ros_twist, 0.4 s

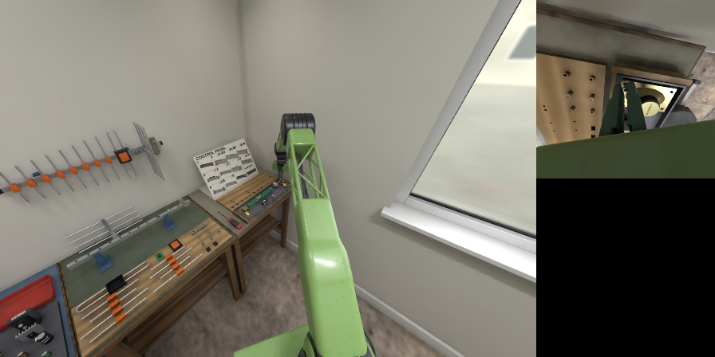R 1032 -218 22, 0 0 -100, -52 -85 0, 7. Base. Camera 25 170 760, 79 -23 -56, -28 -96 0

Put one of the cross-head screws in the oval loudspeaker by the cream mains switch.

twist: {linear: {x: 0.001, y: 0.003, z: -0.007}, angular: {x: 0.00, y: 0.00, z: 0.00}}
gripper: {position: 0.000}
cmd_vel: {linear: {x: 0.000, y: 0.000}, angular: {z: 0.000}}
